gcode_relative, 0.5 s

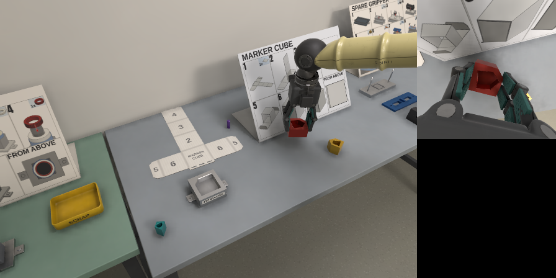R 880 -6 81, 0 0 -100, -16 -99 0, 58. Camera 200 309 656, 75 -3 -66, -9 -99 -6

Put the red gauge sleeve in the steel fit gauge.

G91 G1 X-10.2 Y20.4 Z24.8 A0.1 B0.1 C8.8 S47.7
